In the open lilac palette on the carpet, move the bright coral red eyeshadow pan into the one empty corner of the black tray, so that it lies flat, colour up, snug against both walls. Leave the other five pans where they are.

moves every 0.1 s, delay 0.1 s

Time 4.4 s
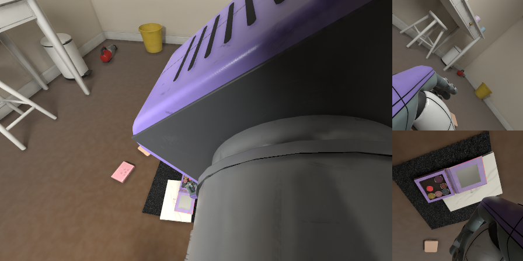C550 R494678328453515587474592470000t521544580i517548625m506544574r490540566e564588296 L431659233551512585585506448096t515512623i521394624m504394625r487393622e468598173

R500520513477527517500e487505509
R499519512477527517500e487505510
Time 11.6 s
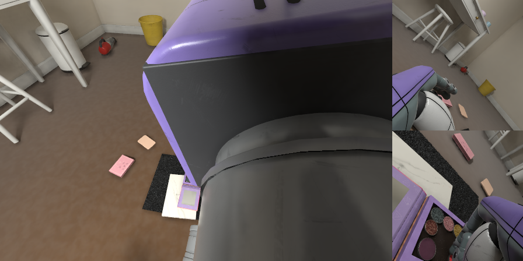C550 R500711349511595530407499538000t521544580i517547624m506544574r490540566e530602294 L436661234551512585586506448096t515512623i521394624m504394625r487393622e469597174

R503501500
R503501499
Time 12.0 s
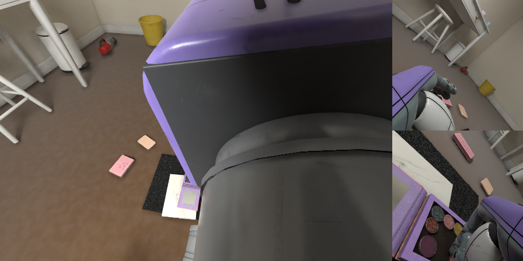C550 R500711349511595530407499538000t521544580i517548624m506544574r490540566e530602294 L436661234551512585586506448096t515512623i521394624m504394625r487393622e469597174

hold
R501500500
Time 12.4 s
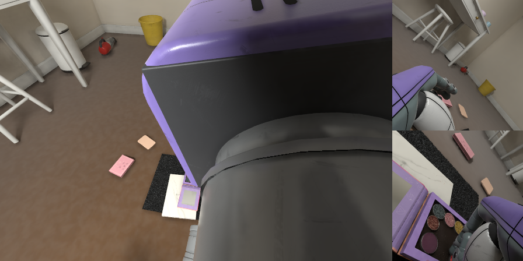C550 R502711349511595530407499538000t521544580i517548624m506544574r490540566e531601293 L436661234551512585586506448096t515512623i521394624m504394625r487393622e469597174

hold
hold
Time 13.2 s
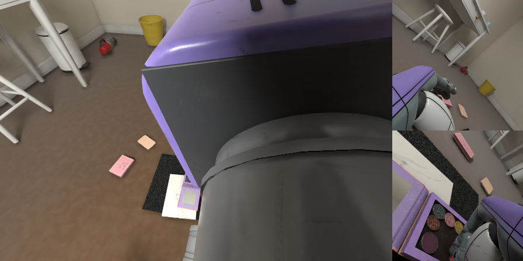C550 R502711349511595530407499538000t521544580i517547624m506544574r490540566e531601293 L436661234551512585586506448096t515512623i521394624m504394625r487393622e469597174

hold
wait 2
R500499500
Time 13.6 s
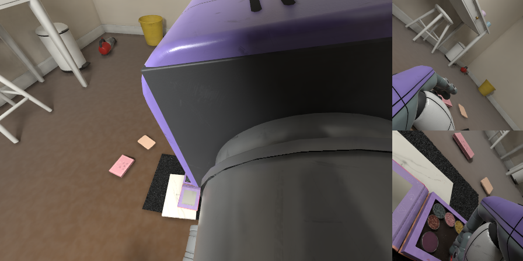C550 R502711349511595530407499538000t521544580i517548624m506544574r490540566e531601293 L436661234551512585586506448096t515512623i521394624m504394625r487393622e469597174

R499497499
R499492500
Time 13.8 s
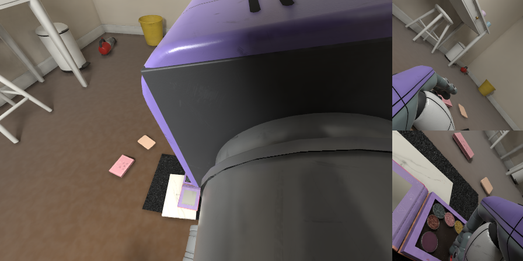C550 R502711349511595530407499538000t521544580i517548624m506544574r490540566e532601293 L436661234551512585586506448096t515512623i521394624m504394625r487393622e469597174

R499487499
R499480500502499504500
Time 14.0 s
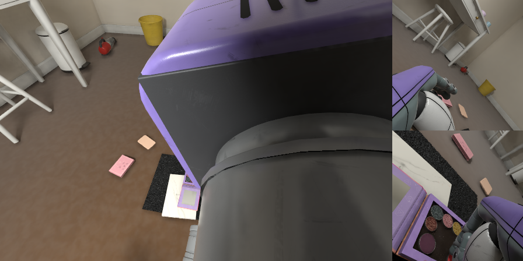C550 R502709349511595530407499538000t521544580i517548624m506544574r490540566e535601292 L436661234551512585586506448096t515512623i521394624m504394625r487393622e469597174

R500474503503497508500
R502466512504496510500
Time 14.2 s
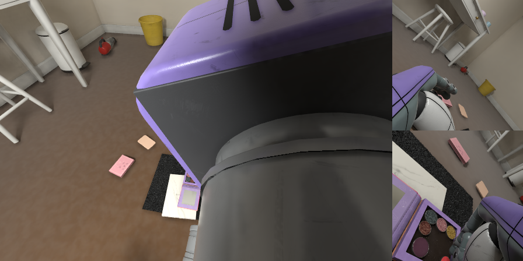C550 R501705349508594532407495537000t521544580i517548624m506544574r490540566e540600291 L436661234551512585586506448096t515512623i521394624m504394625r487393622e469597174

R502462520504496510500e527489500
R502462527504497510500
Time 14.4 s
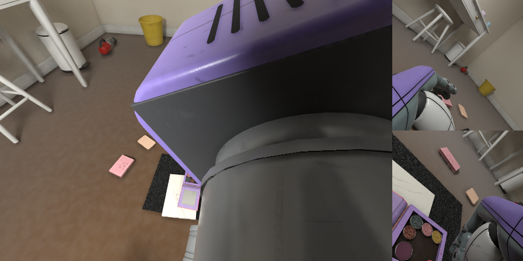C550 R502697352500594534407488534000t521544580i517548624m506544574r490540566e547598290 L436661234551512585586506449096t515512623i521394624m504394625r487393622e469597174

R502463532504496510500
R501467536504496510500
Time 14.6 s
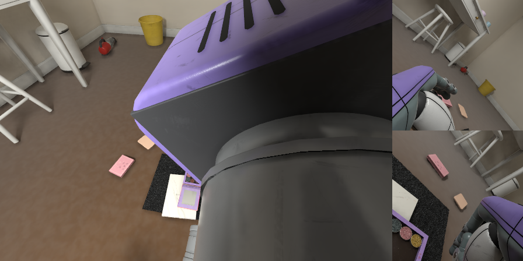C550 R502689358493593537407481531000t521544580i517548624m506544574r490540566e552595291 L436661234551512585586506448096t515512623i521394624m504394625r487393622e469597174

R502471536504496510500
R501477532504497510500
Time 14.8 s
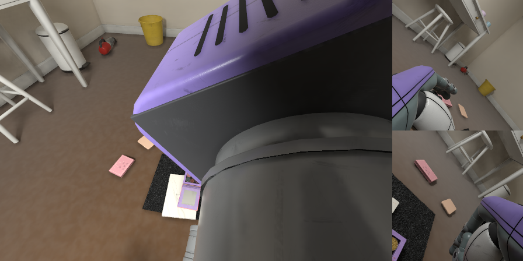C550 R502683365486591539408473528000t521544580i517548624m506544574r490540566e554593294 L436661234551512585586506448096t515512623i521394624m504394625r487393622e469597174

R502482526504497509500
R501490515503498506500
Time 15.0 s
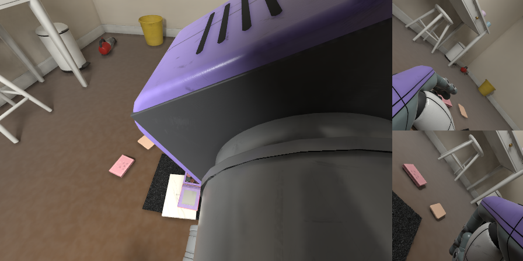C550 R502678372478588541409466525000t521544580i517548624m506544574r490540566e553593298 L436661234551512585586506448096t515512623i521394624m504394625r487393622e469597174

hold
hold
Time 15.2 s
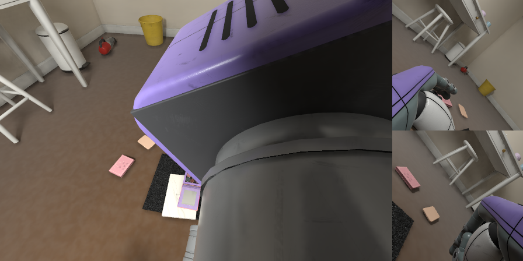C550 R502676374475587542410463523000t521544580i517548624m506544574r490540566e552593300 L436661234551512585586506448096t515512623i521394624m504394625r487393622e469597174

hold
Rt500500502i500503501m500500501
Rt499498518i499518504m500501512r500499505
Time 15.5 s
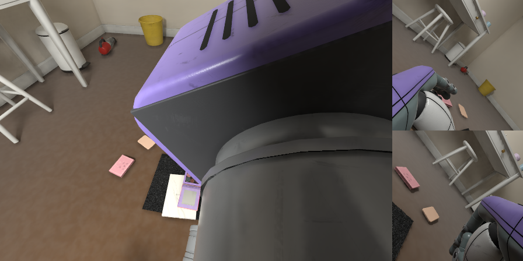C550 R502676374475587543410462523000t521544580i517548624m506544574r490540566e551593300 L436661234551512585586506448096t515512623i521394624m504394625r487393622e469597174

Rt497481538i500535504m499509531r499501524
Rt495458540i502544501m498537546r498527549
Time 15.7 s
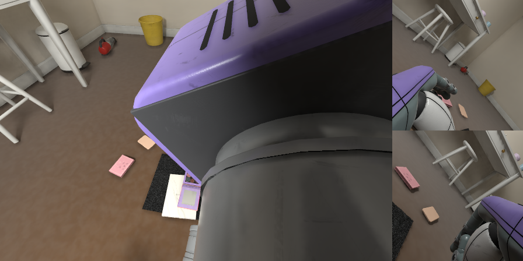C550 R502676374475587543410462523000t521544585i517553626m506543578r490539568e551593300 L436661234551512585586506448096t515512623i521394624m504394625r487393622e469597174

Rt495448523i504538496m498559536r498555549
Rt498464506i504524495m499551517r498563527
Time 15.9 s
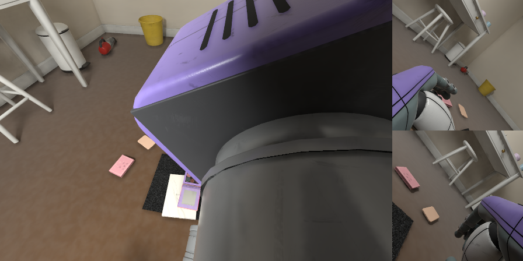C550 R502676374475587543410463523046t517516623i518589628m505565617r489551607e551593300 L436661234551512585586506448096t515512623i521394624m504394625r487393622e469597174

Rt499482499m500525502r500535506
Rt500493499m500509500r500517498
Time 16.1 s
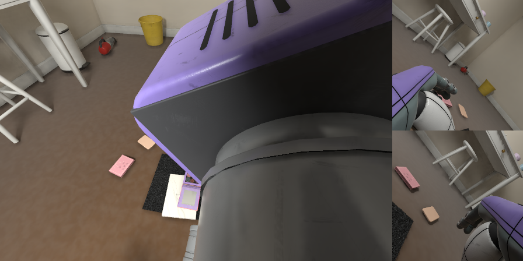C550 R502676374475587543410463523093t515493624i520599626m504601626r487596624e551593300 L436661234551512585586506448096t515512623i521394624m504394625r487393622e469597174

Rr500507499
Rm500503500
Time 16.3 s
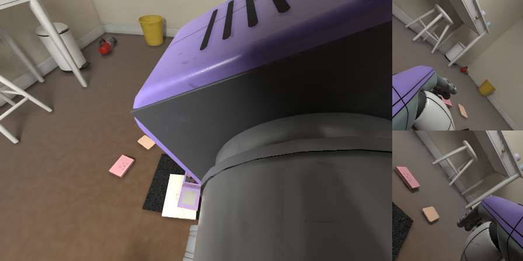C550 R502676374475587543410463523096t515488623i521601626m504605626r488603622e551593300 L436661234551512585586506448096t515512623i521394624m504394625r487393622e469597174

hold
hold
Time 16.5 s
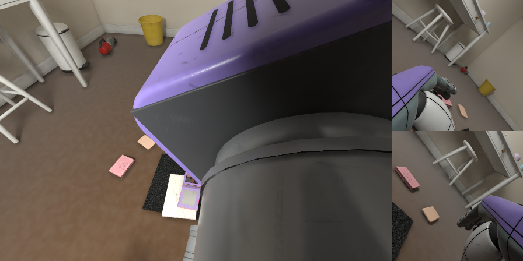C550 R502676374475587543410463523096t515488623i521601626m504606626r488606622e551593300 L436661234551512585586506448096t515512623i521394624m504394625r487393622e469597174

hold
hold
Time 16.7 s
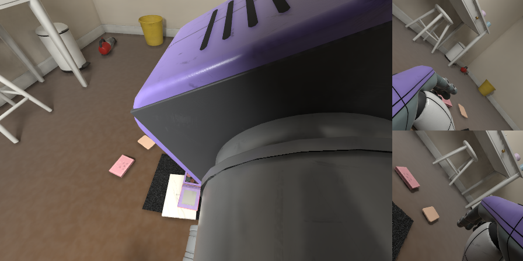C550 R502676374475587543410463523096t515488623i521601626m504607625r488606622e551593300 L436661234551512585586506448096t515512623i521394624m504394625r487393622e469597174

hold
hold
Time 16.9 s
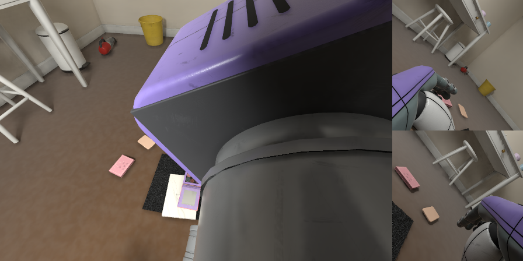C550 R502676374475587543410463523096t515488623i521601626m504607625r488606622e551593300 L436661234551512585586506448096t515512623i521394624m504394625r487393622e469597174

hold
hold
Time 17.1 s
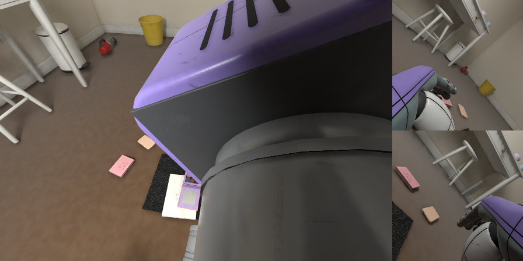C550 R502676374475587543410463523096t515488623i521601626m504607625r488606622e551593300 L436661234551512585586506448096t515512623i521394624m504394625r487393622e469597174

hold
hold
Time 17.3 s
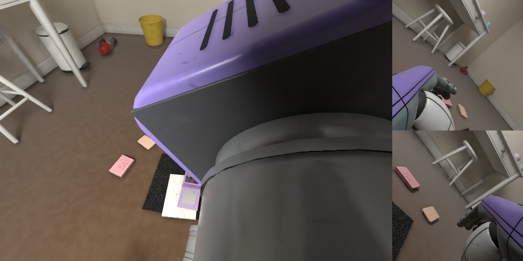C550 R502676374475587543410463523096t515488623i521601626m504607625r488606622e551593300 L436661234551512585586506448096t515512623i521394624m504394625r487393622e469597174

done
